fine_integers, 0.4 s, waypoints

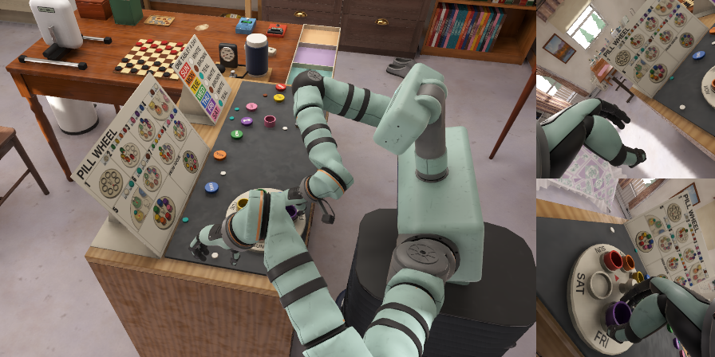R 416 24 46, 1 -27 -96, 100 6 -1, 37, tips 13 14 105, 18 64 106, 3 64 105. L 510 300 209, 0 -1 -100, -100 7 0, 45, tips 13 -11 105, 18 -69 106, 3 -68 105. Camera 325 713 881, 15 -68 -72, -98 -22 1
41573,2351,4561,20078,21455,-2862,3689,1259,1442,10467,1814,6396,10557,330,6386,10498,50958,30035,20887,21366,-22940,13,4527,1256,-1057,10475,1822,-6854,10563,316,-6834,10518

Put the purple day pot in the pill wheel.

41563,2330,4556,20081,21460,-2869,1598,1464,4145,9630,1718,4580,10059,329,5486,10215,50966,30020,20881,21372,-22948,-9,4563,1273,-993,10472,1819,-6870,10564,315,-6866,10597
